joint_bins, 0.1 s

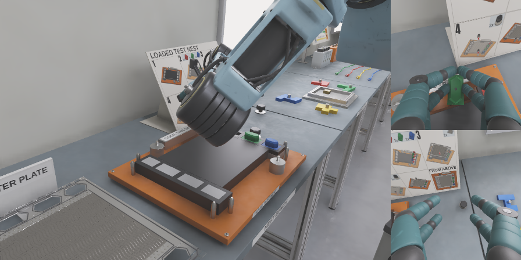R joints 23 53 -26 127 37 -79 129, 520 -238 273, 64 6 -76, 10 -99 0, 50, tips 19 -33 131, 19 33 131, -19 33 131, -19 -33 131. L joints 15 37 -43 115 7 -71 141, 507 164 130, 64 -1 -77, -2 -100 0, 0, tips 19 9 128, 19 -6 127, -19 -17 131, -19 17 131. Torso joints 860. Base. Camera -183 688 449, 71 -57 -41, -61 -79 4

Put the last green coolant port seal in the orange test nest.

128 128 128 128 128 128 128 114 128 128 128 128 128 128 128 128 128 128 128 128 125 114 120 128 110 113 139 0 128 128 128 128 128 128 128 128 128 128 128 128 128 128 128 128
